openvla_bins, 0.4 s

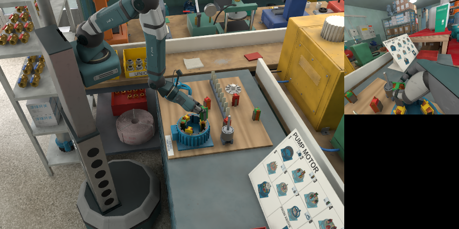R 134 -26 1365, 74 27 62, 34 64 -69, 8, tips 15 30 124, 16 60 125, 7 45 63. Base. Camera 1113, -4 -73 -68

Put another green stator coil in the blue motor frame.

108 156 117 129 141 139 0 128 128 128 128 128 128 128 128 128 128 128 128
